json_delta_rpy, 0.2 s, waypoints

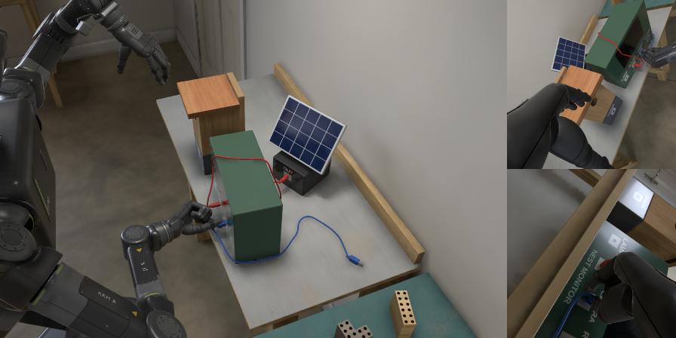R 446 -18 43, 94 -31 -14, 30 95 -4, 0, tips 4 47 120, 23 47 124, 7 46 63, -10 43 56, -22 42 51. L 328 294 330, -6 8 -99, -86 51 9, 96, tips 15 12 123, 21 -106 124, 4 -106 125, -13 -107 122, -28 -104 102. Base. Camera 308 -812 1049, 20 68 -71, 96 -28 0

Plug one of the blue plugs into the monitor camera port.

{"right": {"position": {"x": 4.8, "y": -2.1, "z": -0.2}, "rotation": {"roll": -0.1, "pitch": -0.1, "yaw": -0.3}, "thumb": {"thumb_x": 13.0, "thumb_y": 8.1, "thumb_z": -2.9}, "index": {"index_x": -3.2, "index_y": -11.1, "index_z": -5.7}, "middle": {"middle_x": 0.0, "middle_y": -0.8, "middle_z": 0.4}, "ring": {"ring_x": -0.5, "ring_y": -0.5, "ring_z": 0.6}, "little": {"little_x": 0.4, "little_y": 0.0, "little_z": -0.1}}, "left": {"position": {"x": 0.3, "y": -0.2, "z": 0.0}}, "base": {"forward": 0.0, "left": 0.1, "turn_left": 0.0}}
